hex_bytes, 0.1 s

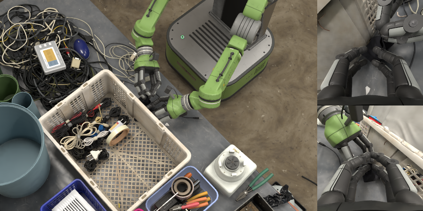R -16 1715 814, 10 18 -98, -87 -47 -17, 0, tips 18 -4 147, 18 6 148, -18 9 149, -18 -6 148. L -11 1765 758, -84 55 -3, 24 41 88, 12, tips 18 14 147, 18 -14 147, -18 -14 146, -18 11 146. Camera 1795, 1 91 41, 100 -1 0

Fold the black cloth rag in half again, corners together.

800800800800800800FFF80080080080080080080080080080080080080D8067F6800800800E90800800800800800800800800800800800800
